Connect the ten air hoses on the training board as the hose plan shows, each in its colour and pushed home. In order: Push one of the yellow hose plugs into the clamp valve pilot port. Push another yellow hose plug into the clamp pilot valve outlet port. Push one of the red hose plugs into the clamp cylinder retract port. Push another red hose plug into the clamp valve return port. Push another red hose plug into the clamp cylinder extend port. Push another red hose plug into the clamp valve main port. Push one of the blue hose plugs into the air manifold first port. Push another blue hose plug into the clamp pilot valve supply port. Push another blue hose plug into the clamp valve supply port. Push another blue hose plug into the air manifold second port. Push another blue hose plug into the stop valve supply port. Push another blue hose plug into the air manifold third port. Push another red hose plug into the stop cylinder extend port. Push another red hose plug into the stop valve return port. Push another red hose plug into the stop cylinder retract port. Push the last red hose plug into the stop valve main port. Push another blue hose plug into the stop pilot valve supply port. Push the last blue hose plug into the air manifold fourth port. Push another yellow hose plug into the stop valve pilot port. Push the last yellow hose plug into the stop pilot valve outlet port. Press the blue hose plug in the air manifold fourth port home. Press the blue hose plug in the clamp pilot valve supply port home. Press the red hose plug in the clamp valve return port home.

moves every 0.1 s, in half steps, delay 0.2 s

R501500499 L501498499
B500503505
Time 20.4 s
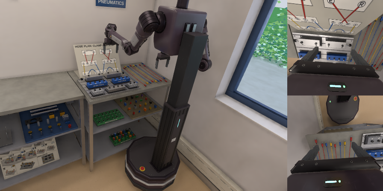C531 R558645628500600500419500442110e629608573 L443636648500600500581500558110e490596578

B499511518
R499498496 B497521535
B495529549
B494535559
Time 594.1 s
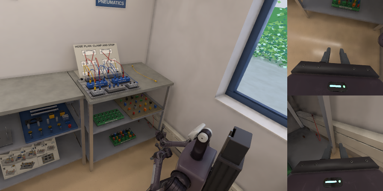C531 R592829625522542588597500476026e652782540 L560810516461582542574501567030e555798421

B507497500
B519493500
B533488500
B544484499
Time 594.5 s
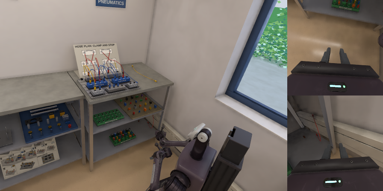C531 R590828626522542588597500476026e651782541 L559810518461582543574501567030e554798422

B551481499
B555480499
B554480500
B550481500
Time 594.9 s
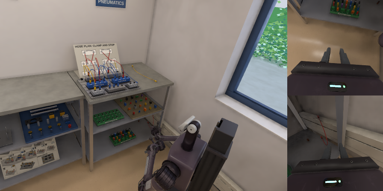C531 R578829644522542588597500476026e640782557 L546810535461582542575501567030e543798438

B543484500
B534488499
B521493500
hold
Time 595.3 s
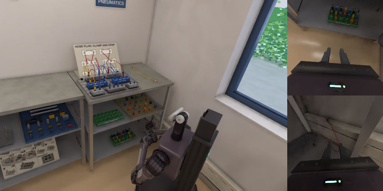C531 R565829662522542588597500475026e627782576 L533810554462582542575501567030e529798457

hold
hold
hold
hold
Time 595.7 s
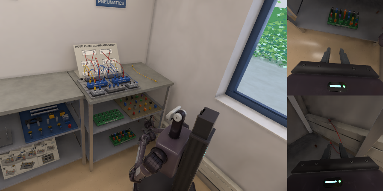C531 R563828665522542588597500475026e623782581 L531810556461582543575501567030e526798461

hold
hold
B505498500
B517494500
B532489499
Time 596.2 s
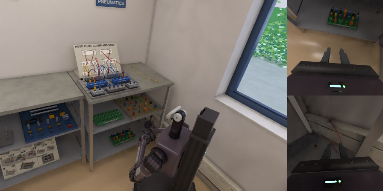C531 R563829665522542588597500475026e623782580 L531810556461582542575501567030e526798461

B540486499
B538487499
B528491500
B512496500
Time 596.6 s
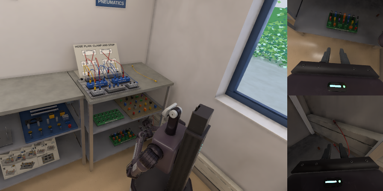C531 R556829675523542588597499475026e616782590 L524810567462582542575501566030e518798472

hold
hold
hold
hold
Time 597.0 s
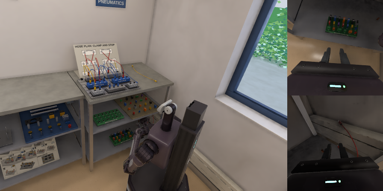C531 R552829681523542588597500475026e611782597 L519810573462582543575501566030e514798478

hold
hold
R505498506
R509498513500498500500
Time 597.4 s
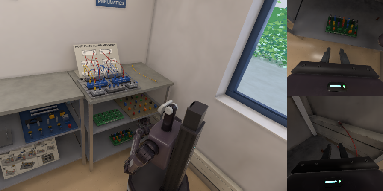C531 R552829681523542588597500475026e611782596 L520810572462582543575501566030e514798478

R512494519
R515492522500496500500
R519492526
R521490529499496501500
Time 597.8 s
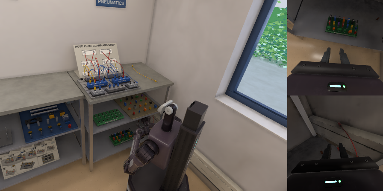C531 R554829684522542588597500476026e613782596 L520810572462582543575501566030e514798478

R521490529
R520490528500496500500
R517492528
R516494526500498500500
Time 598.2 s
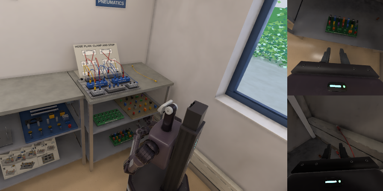C531 R558827691519543588598500479026e617782595 L520810572462582543575501566030e514798478

R515496525
R517498522500498500500
R519498523
R520496525
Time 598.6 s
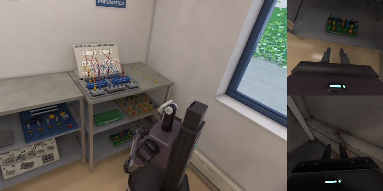C531 R562827697518543588598500480026e619781594 L520810572462582543575501566030e514798478

R520496525499498501500
R519498523
R516498523
R513496523e492504500
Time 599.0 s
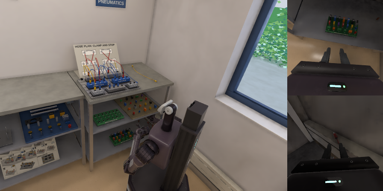C531 R567827703517544588598500482026e620781594 L520810572462582543575501566030e514798478

R513494520500498500500
R515498516
R512496513
R507498507
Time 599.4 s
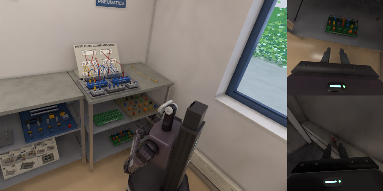C531 R570826708516544588598500483026e619782594 L519810572462582543575501566030e514798478

R503496503
R501496501
hold
hold
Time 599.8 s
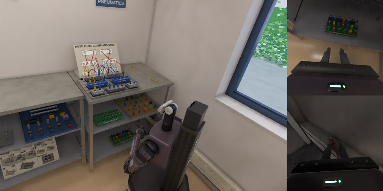C531 R571827709516544588598500483026e619781595 L520810572462582543575501566030e514798478

hold
R500498503
R500500508
R498502510
R497500508500500500497
R498500507499500499507
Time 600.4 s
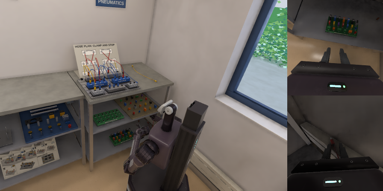C531 R571827710516544588598500483026e618781595 L520810572462582543575501566030e514798478

R500500508
R500500508
R498502510
R498500510
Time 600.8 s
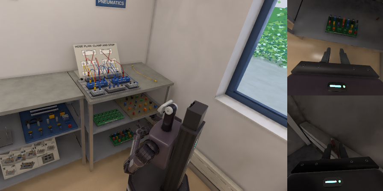C531 R571828713516545588598499483026e616781596 L520810572462582543575501566030e514798478

R501500510
R501500510499500501500
R500500508
R500500508
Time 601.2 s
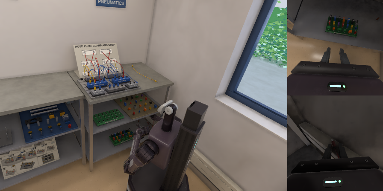C531 R570828715516545588598499482023e613781597 L520810572462582543575501566030e514798478

R500500508
R498500510
R500498508
R498496507
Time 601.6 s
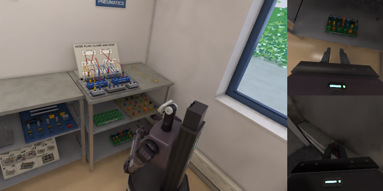C531 R570829717516545588598499482023e611781598 L520810572462582543575501566030e514798478

R500496503
hold
hold
hold
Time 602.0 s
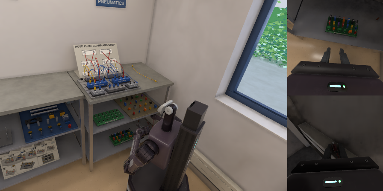C531 R570829719516545588598499483023e609780599 L520810572462582543575501566030e514798478

hold
R501496499
R501494499
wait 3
R500498500
R500500500
R501500499
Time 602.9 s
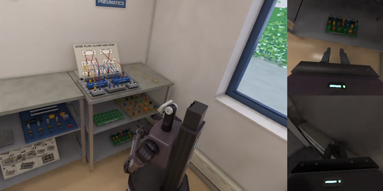C531 R570829719516545588598499483023e610780599 L520810572462582543575501566030e514798478

R501500499
hold
R501500499
R501502499
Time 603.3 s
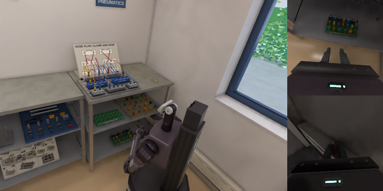C531 R570830719516545588598499482023e609780599 L520810572462582543575501566030e514798478

R501504499
R501498499
hold
hold
hold
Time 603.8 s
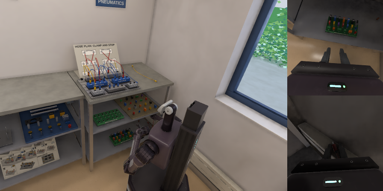C531 R570830719516545588598499483022e609780599 L520810572462582543575501566030e514798478

hold
hold
R501498499500500500496
hold
R501496499
R501496499499500499506
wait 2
R500496500501500501482
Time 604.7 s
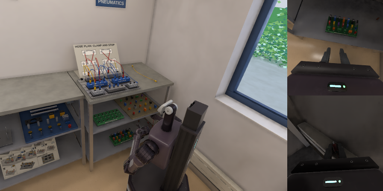C531 R570830719516546587598499483018e610780599 L520810572462582543575501566030e514798478

hold
hold
hold
hold
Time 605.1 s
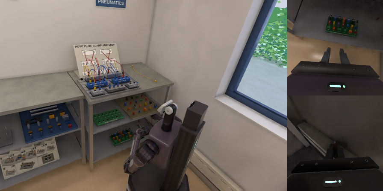C531 R571830719516546588598499483011e610780599 L520810572462582543575501566030e514798478

hold
hold
hold
R500496497
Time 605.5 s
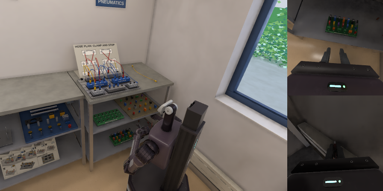C531 R570830719516546588598499483011e610780599 L520810572462582543575501566030e514798478

R499494496
R498492491
R498490489
R498492489
R494492484
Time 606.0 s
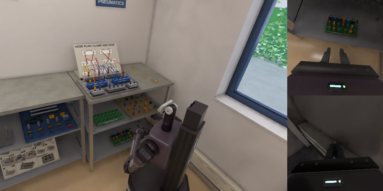C531 R570829718516546588598499483011e610780599 L520810572462582543575501566030e514798478

R494496479
R496498471
R496498466
R493498463
